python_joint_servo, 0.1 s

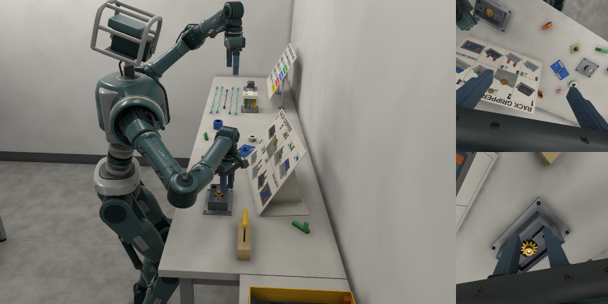R joints 46 62 -50 127 -105 102 -77, 350 -262 95, -1 -1 -100, -72 -69 1, 34. L joints 127 6 -82 63 -60 115 -113, 417 4 468, 0 0 -100, 0 100 0, 110. Torso joints 425. Base. Camera 107 -1448 851, 18 87 -45, 98 -19 2
right.servo_j([0.804, 1.086, -0.868, 2.221, -1.834, 1.779, -1.348])
right.gripper.move(0.034)
left.servo_j([2.219, 0.109, -1.432, 1.108, -1.040, 2.009, -1.973])
left.gripper.move(0.110)
torso.move(0.425)
base.move(0.000, 0.000, 0.000)

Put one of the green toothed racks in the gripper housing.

right.servo_j([0.780, 1.127, -0.819, 2.165, -1.820, 1.760, -1.032])
